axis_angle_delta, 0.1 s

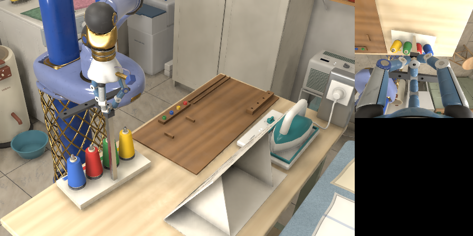R 478 -338 310, 0 0 -100, -50 -87 0, 18, tips 0 -16 146, 16 7 146, -15 9 146. Base. Camera 1142 -930 916, -47 65 -59, 79 61 4

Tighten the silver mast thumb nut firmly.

position: -0.1 0.1 0.1; rotation: 0.00 0.00 -1.00 12.5; gripper: 0.3; thumb: 0.0 2.3 -1.3; index: -3.3 -1.5 -2.3; middle: 2.8 -1.7 -2.1
base: 0.0 0.0 0.0
